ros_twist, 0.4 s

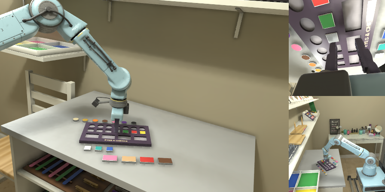R 554 -331 48, -1 0 -100, -86 -51 0, 33. Camera -145 -758 478, 86 39 -34, 45 -89 10

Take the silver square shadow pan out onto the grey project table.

twist: {linear: {x: 0.046, y: 0.018, z: 0.001}, angular: {x: 0.00, y: 0.00, z: 0.00}}
gripper: {position: 0.033}
